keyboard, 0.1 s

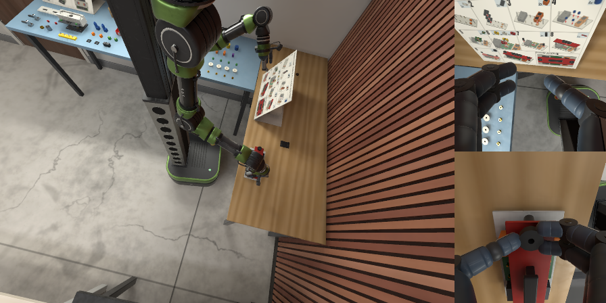R 265 1024 302, -5 100 2, -99 -5 14, 16, tips 0 -18 129, 12 15 130, -12 15 130. L 294 717 822, 44 89 13, -21 24 -95, 32, tips 0 25 146, 12 -24 147, -12 -24 147. Base. Camera 1069, 10 91 40, 99 -11 0

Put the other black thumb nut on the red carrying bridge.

R> z4 thumb 0 -1 0 index 0 1 0 middle 0 2 0 L> x1
